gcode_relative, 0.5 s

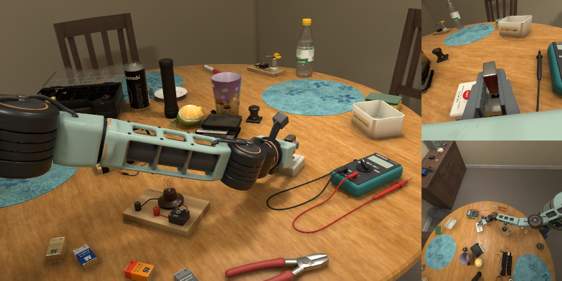R 798 -485 813, 91 -34 -26, -35 -94 0, 16. Camera -15 -540 1244, 85 26 -46, 27 -96 -6

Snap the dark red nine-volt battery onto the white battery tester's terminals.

G91 G1 X0.4 Y0.0 Z-10.7 A0.0 B0.0 C0.0 S0.0
